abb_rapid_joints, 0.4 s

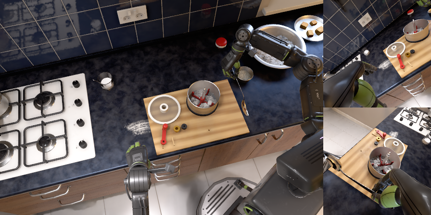R joints 100 50 -93 66 117 -96 -40, 492 -320 158, -39 -18 -90, 37 87 -33, 0, tips 15 41 124, 22 52 126, 5 52 124, -12 48 119, -27 48 109. L joints 82 68 -50 108 93 -84 11, 459 284 250, 1 -4 -100, -86 50 -3, 96, tips 15 12 123, 21 -106 124, 4 -106 125, -13 -107 122, -28 -104 102. Torso joints 389. Base. Camera 182 398 1263, 35 -28 -89, -69 -72 -4
T_ROB_R: MoveAbsJ [100.4,49.7,-92.5,66.5,117.1,-95.7,-39.5], vmax, fine, tool0;
T_ROB_R: g_MoveTo 0.0;
T_ROB_R: Set_thumb [15.2,40.9,124.4];
T_ROB_R: Set_index [21.5,52.5,125.9];
T_ROB_R: Set_middle [4.5,51.7,124.4];
T_ROB_R: Set_ring [-12.2,47.8,118.9];
T_ROB_R: Set_little [-27.0,48.0,108.9];
T_ROB_L: MoveAbsJ [82.4,67.5,-49.5,107.9,92.5,-84.2,10.6], vmax, fine, tool0;
T_ROB_L: g_MoveTo 96.0;
T_ROB_L: Set_thumb [15.1,12.0,123.1];
T_ROB_L: Set_index [21.1,-105.7,124.2];
T_ROB_L: Set_middle [4.0,-106.2,125.3];
T_ROB_L: Set_ring [-12.5,-106.9,121.5];
T_ROB_L: Set_little [-28.1,-104.4,102.2];
Set_torso [389.1];
Set_base [0.0,0.0,0.0];

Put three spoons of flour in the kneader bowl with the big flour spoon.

T_ROB_R: MoveAbsJ [95.0,48.9,-93.1,66.8,114.1,-91.8,-41.6], vmax, fine, tool0;
T_ROB_R: Set_thumb [18.1,74.4,107.2];
T_ROB_R: Set_index [17.7,23.5,109.5];
T_ROB_R: Set_middle [4.6,49.0,123.2];
T_ROB_R: Set_ring [-11.3,43.3,116.6];
T_ROB_R: Set_little [-27.0,48.6,108.9];
T_ROB_L: MoveAbsJ [82.4,67.5,-49.5,107.9,92.5,-84.2,10.7], vmax, fine, tool0;
Set_base [0.0,-0.1,0.0];
